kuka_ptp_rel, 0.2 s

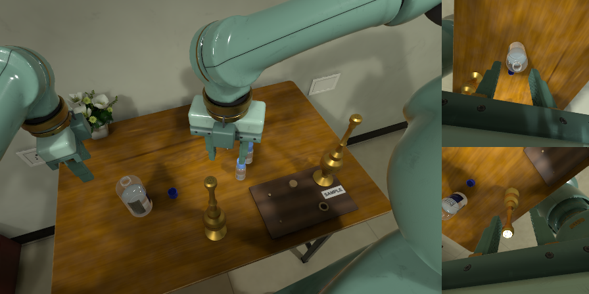R joints 144 -1 -106 92 155 -90 141, 429 72 291, 1 0 -100, -53 -85 -1, 45. L joints 103 56 -67 98 148 -144 -170, 534 330 263, 0 0 -100, 100 3 0, 44. Torso joints 189. Camera 169 181 678, 57 -22 -79, -38 -92 -2

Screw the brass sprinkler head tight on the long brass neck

R: PTP_REL {A1 -1.66, A2 7.04, A3 -0.92, A4 3.48, A5 -2.03, A6 -1.69, A7 -5.14}
L: PTP_REL {A1 -0.02, A2 0.06, A3 0.03, A4 0.04, A5 0.00, A6 0.01, A7 -0.03}
